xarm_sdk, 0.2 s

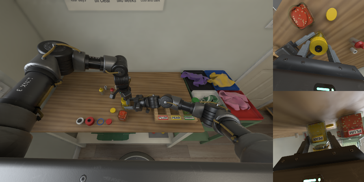R 503 76 47, 17 88 -44, -98 19 -1, 58. L 505 87 97, 1 0 -100, 80 60 0, 56. Base. Camera 125 2 679, 62 1 -79, 2 -100 0
right.set_servo_cartesian([503.1, 75.8, 46.8, -179.3, 64.0, -100.3])
right.set_gripper_position(446)
left.set_servo_cartesian([505.2, 87.4, 96.6, 179.7, 0.2, 127.2])
left.set_gripper_position(432)
base.move(0.0, 0.0, 0.0)

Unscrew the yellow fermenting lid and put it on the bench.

right.set_servo_cartesian([503.4, 75.3, 46.9, -179.1, 64.1, -100.2])
right.set_gripper_position(345)
left.set_servo_cartesian([505.2, 87.5, 96.2, 179.7, 0.2, 151.7])
left.set_gripper_position(364)
